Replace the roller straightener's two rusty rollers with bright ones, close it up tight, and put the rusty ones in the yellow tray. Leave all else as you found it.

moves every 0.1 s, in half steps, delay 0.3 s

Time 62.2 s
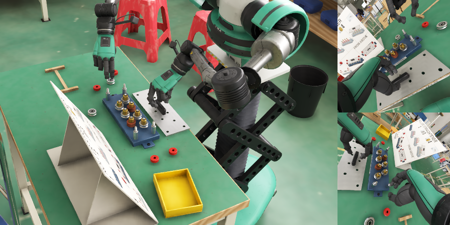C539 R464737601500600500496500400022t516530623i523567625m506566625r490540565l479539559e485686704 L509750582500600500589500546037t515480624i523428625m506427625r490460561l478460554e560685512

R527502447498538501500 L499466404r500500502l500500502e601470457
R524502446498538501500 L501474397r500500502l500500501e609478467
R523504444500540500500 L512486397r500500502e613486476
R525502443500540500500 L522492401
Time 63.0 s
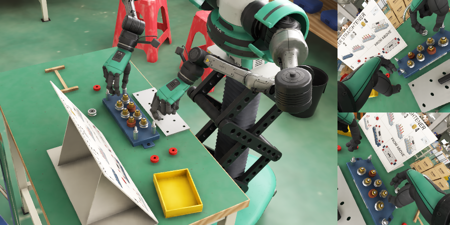C539 R475738577501600500442500418028t515525624i524568626m506568625r490540566l478539559e478691680 L514738544500600500589500546041t515481624i523425625m506425625r490460566l479461559e603676499

R524500446500538500500e507506412 L538514425
R521516449500536500500 L528514438
R518532457501530502500 L516510453
R510548477500518500500 L505506474
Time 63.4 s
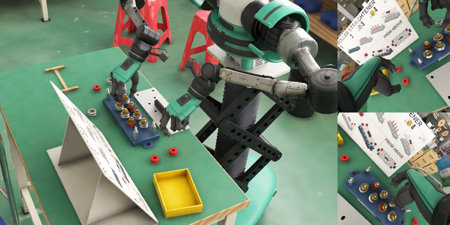C539 R481738565500600500422500438028t515525624i524568626m506568625r490540566l478539559e478693661 L523740527500600500589500546041t515481624i523425625m506425625r490460566l479461559e623677502

R502552495
R500546504
R500530504
R501516502
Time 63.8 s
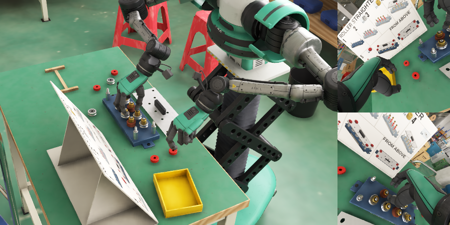C539 R484746557501600500412501453028t515525624i524568626m506568625r490540566l478539559e481698652 L526742518500600500589500546041t515481624i523425625m506425625r490460566l479461559e628677504

R500506500 L502500499
R500502500
hold
hold
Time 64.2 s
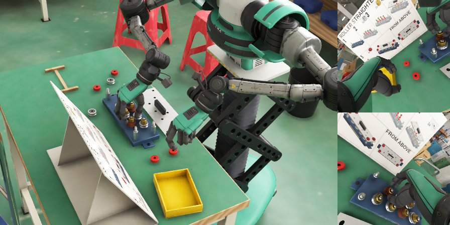C539 R484751558501600500412500453028t515525624i524568626m506568625r490540566l478539559e482700653 L526742518500600500589500546041t515481624i523425625m506425625r490460566l479461559e628677504

R500500500t500502500i500496499m500497500
R499500498t500504500i500493499m500495500
Ri500494500m500495500
Rt500504500i500496500m500495500
R502498499t500503500i500496500m500495500
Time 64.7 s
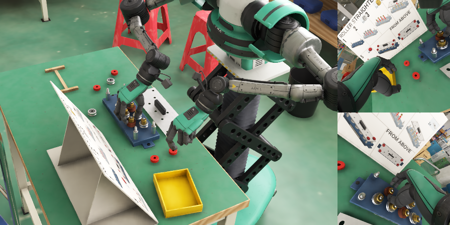C539 R484752558500600500412500453026t515526624i524566625m506567625r490540566l478539559e482700653 L526742518500600500589500546041t515481624i523425625m506425625r490460566l479461559e628677504

Rt500503500i500495500m500495500
Rt500498500i500495500m500495500
R498500501i500495500m500495500
Ri500500499m500495500
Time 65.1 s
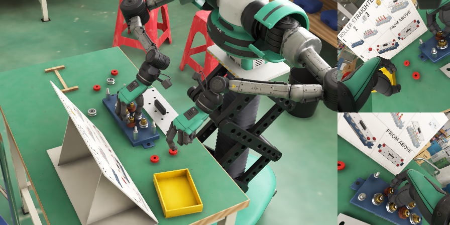C539 R484752558500600500412500453015t515530624i524560625m506560625r490540566l478539559e482700652 L526742518500600500589500546041t515481624i523425625m506425625r490460566l479461559e628677504

Rt500502500i500499500m500499500
Rt501507499i499497499m500498498r500500499
R502498499t501511497i499495498m500497497r500500497l501500497
R502494499t500507499i499496499
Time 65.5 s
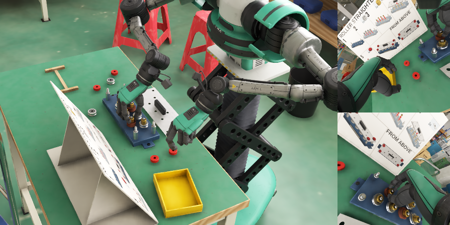C539 R484752558500600500412500453014t515528624i524557625m506556626r490540566l478539559e482700652 L526742518500600500589500546041t515481624i523425625m506425625r490460566l479461559e628677504

R502486499t500507499i499496499m500497499r500500497
R502474499r500500497l501500498e495484498
R500464500t501507498i499495498l501501498
R498452505500498500500r500500497l500501498
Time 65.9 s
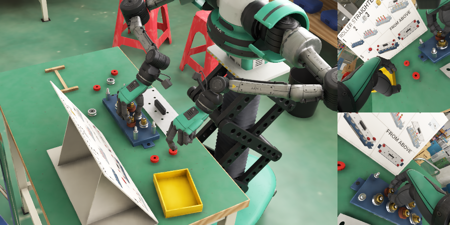C539 R484751558500600500412500453011t515530624i524557626m506556625r490540563l479539557e482700652 L526742518500600500589500546041t515481624i523425625m506425625r490460566l479461559e628677504

R492448518t501508498l500500498 L497498503
R476458550500494500500r500501497l500500498 L478494521
R462476579500490500500l500501498e481482591 L456490543
R452490598500490500500t500509497i499495498l500501498e487482612 L438486560
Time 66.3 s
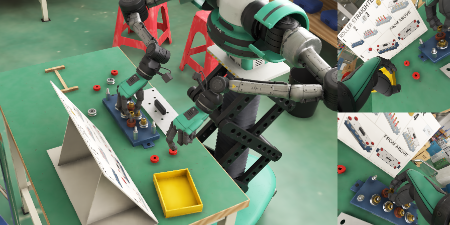C539 R484743558500600500412500452011t515530624i524556625m506555625r490540560l479540554e480696654 L526742518500600500589500546041t515481624i523425625m506425625r490460566l479461559e628677504

R449496601500490500500t501510497i499494498m499496498r499501498e498484618 L426484574
R451498600502488499500l500501499e510484620 L421484578e369488488
R451500600502488499500r500501499e520482619 L419488578500498500500e365488500
R453502602500490500500m500496498r500502499e529480615 L418494577e368494514
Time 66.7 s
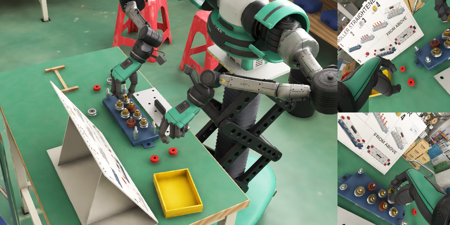C539 R475738575500600500415500447010t515531624i524556625m506555625r490541557l479541552e478692676 L516740528500600500589500546041t515481624i523425625m506425625r490460566l479461559e609676499

R453506600500490500500e538478610 L417500579e373500525
R453508602500488500500 L417502579e381502535
R453512602502488499500 L425506572e394506543
R453524600501490497500 L450530549e431516533
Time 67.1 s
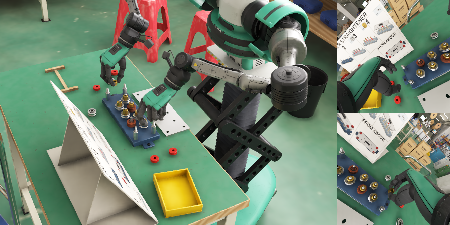C539 R465738597500600500420499440009t516531624i524556625m506555625r490543556l478542551e483688700 L498738544500600500588500547041t515481624i523425625m506425625r490460566l479461559e581675502

R452536593499490498500 L477554524
R456544592500490500500 L494568507
R463546587500490500500t499509498m500497499 L500564500
R471556563500488500500 L501548497
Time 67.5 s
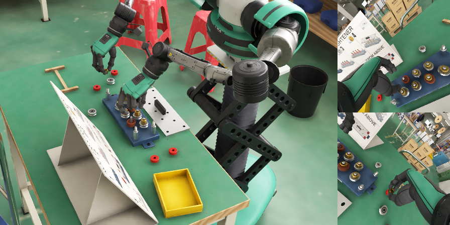C539 R454743618500600500425500434009t516531624i524556625m506555625r490543556l478542551e494683718 L484743557501600500588500547041t515481624i523425625m506425625r490460566l479461559e565678509

R481566535500488500500 L499532498
R492560514500492500500 L500516500
R498544501 L500506500
R501522497
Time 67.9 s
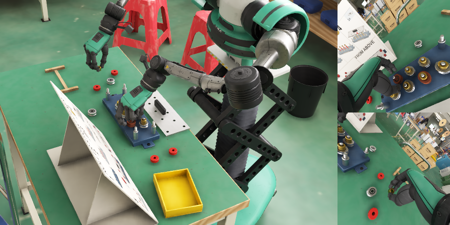C539 R447754633500600500431500427009t515531624i524556625m506556625r490543556l478542551e500683724 L484755557500600500588500547041t515481624i523425625m506425625r490460566l479461559e564684510

hold
hold
Rt500505499i499497499m500498499 Lt500495500i500505500m500505500
R500500500t500499500i500499500m500499500 L502500499
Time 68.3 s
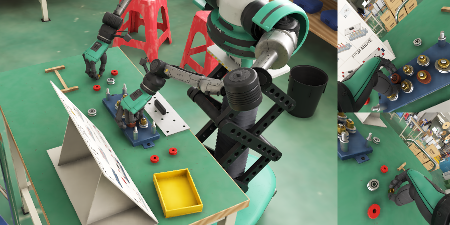C539 R446762634500600500433500426009t515531624i524556625m506556625r490543556l478542551e499684723 L484756558500600500588500547041t515481624i523425625m506425625r490460566l479461559e564684510

Ri500501500m500501500 Lt500495500i500505500m500505500
R500500500500498500500t500499500i500502500m500502500 L503500501t500495500i500505500m500505500
Rt500498500i500503500m500503500 Li500505500m500505500
Rt500497500i500503500m500503500 L501500502t501500500i500505500m500505500
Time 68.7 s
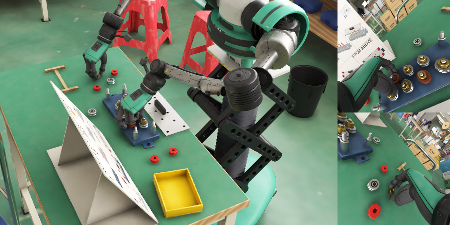C539 R446762634500600500433500426011t515530624i524556625m506556625r490543556l478542551e499684723 L484756557500600500588500547033t515477624i523429625m506429625r490460566l479461559e564684510

R499498498t500492500i500511500m500511500r500498504l500498502 Lt500501500i500505500m500505500
Rt500488500i500516500m500516500r500499503l501497503 L501500502t500499500i500501500m500501500
Ri500515500m500515500r500498507l501498505 Lt500492499i500502499m500501499
R500496500t500495500r500500504 Lt501488497i500503498m500503498r500500497l500500498
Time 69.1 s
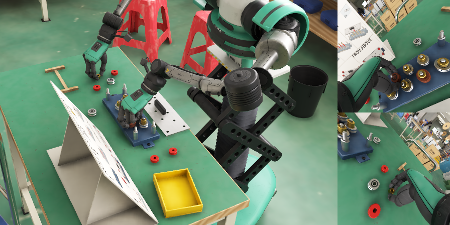C539 R446762634500600500434500425017t515527624i524559625m506559625r490543556l478542551e499684723 L484756558500600500588500547026t515476625i523434626m506435626r490460566l479461559e564684510

R499480498500502500500r500500504 Lt501486497i499506499m500505498l501500497
R500460496500506500500r500500502l500500502 Li499506499r500500497
R501446485500510500500r500500502 Lt501493499i499505499m500504499r500500497l501499497
R502440471500510500500l500500502 L501498502500498500500r500500497
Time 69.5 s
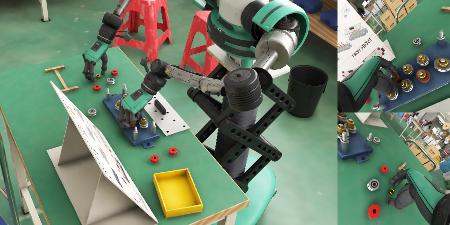C539 R446761634500600500433500425044t514517624i524576625m506576625r490541562l479539556e499684723 L484756558500600500588500547023t515473624i524434625m506435625r490460564l479461558e564684510

R502444450500510500500r500499501 L501488502r500500497l500500498e497488499
R505454434500510500500r500499501l500500502 L501476502t502492498r500500497l500500498
R506462421500510500500r500499501e454510447 L498454501t502491498m500505498l500500498
R506468416501508502500 L498434501t502490497i499506498r500499498l500499498
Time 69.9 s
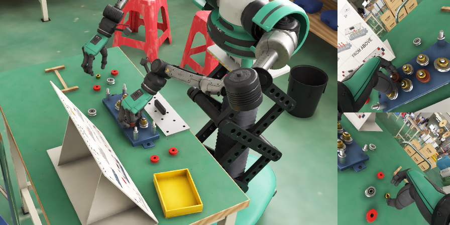C539 R446750629500600500429500430044t514517624i524576625m506576625r490541564l479539558e497683721 L484756558500600500588500548024t514473625i524435626m506435626r490460561l479460555e563683510

R504468417501508502500r500500501 L502430499500504500500t502489497m500506498l500499498
R505472419500510500500 L510438494500508500500m500505498r499499498
R506478414500510500500 L529456474500520500500t500492498i500504499m500503499r499499499l500499499
R506488410500508500500 L547474456500532500500t500491498i500505499r499499499e584480463
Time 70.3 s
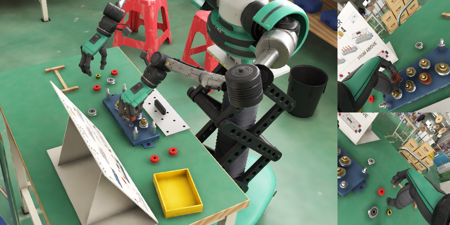C539 R448742612500600500424500435044t514517624i524576625m506576625r490540566l478539560e488686709 L484746558500600500588500547023t515473624i523435625m506436625r491459558l479459552e565678509

R505496408500508500500 L555490447500536500500t500490498i499506499m500504499r500498499e600486464
R504502411500508500500 L555496447502538499500t500489497m500505498e606492470
R503512419501508502500e481508417 L554498451502538499500
R503522430501508502500 L553496454500538500500
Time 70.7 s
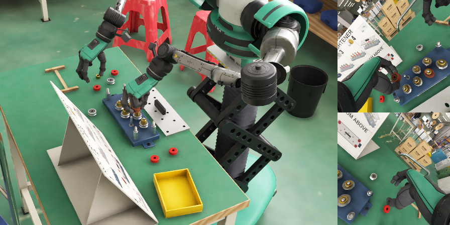C539 R448738594501600500420500440044t514517624i524576625m506576625r490540566l478539560e480689691 L491738552500600499595500532023t515473624i524435625m506435625r490458557l478458551e580674502

R502536456 L555498453500538500500
R502550482498502501500 L557502452500538500500
R502550499 L557508452499536498500
R501540504 L555512453499538498500
